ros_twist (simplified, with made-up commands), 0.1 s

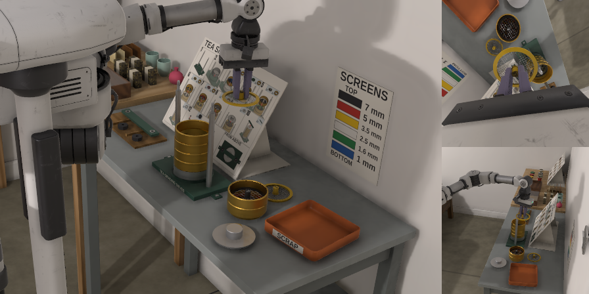R 779 195 296, 0 0 -100, -93 36 0, 13. Base. Camera -233 -1020 959, 55 70 -46, 80 -60 5

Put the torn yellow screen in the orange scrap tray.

twist: {linear: {x: 0.052, y: -0.200, z: -0.105}, angular: {x: 0.00, y: 0.00, z: 0.00}}
gripper: {position: 0.006}
cmd_vel: {linear: {x: 0.000, y: 0.000}, angular: {z: 0.00}}
